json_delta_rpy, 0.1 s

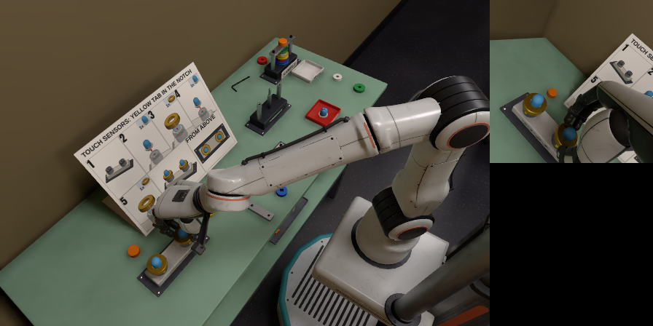R 497 344 925, 0 1 -100, 98 21 0, 41, tips 21 36 177, 33 98 177, 8 97 178, -14 61 80, -31 59 72. Camera 134 556 1749, 35 -47 -81, -82 -57 -2

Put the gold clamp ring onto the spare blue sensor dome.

{"arm": {"position": {"x": -0.3, "y": 0.0, "z": 0.4}, "rotation": {"roll": 0.0, "pitch": 0.0, "yaw": -5.9}, "grip": 0.19}}
